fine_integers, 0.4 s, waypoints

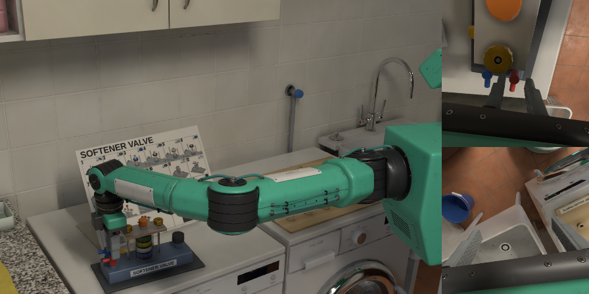R 461 -332 216, 0 0 -100, 0 100 0, 110. L 220 848 100, 1 -1 -100, -97 -23 -1, 30. Base. Camera -1029 911 869, 90 -25 -37, -26 -97 2
46053,-33162,21638,2,-31394,16,11000,22049,84774,9981,-24590,19468,-229,2963,0,0,0

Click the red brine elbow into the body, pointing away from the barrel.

46045,-33176,21639,1,-31406,-4,11000,21874,85429,18547,-24593,19467,-234,2962,-5,14,-2
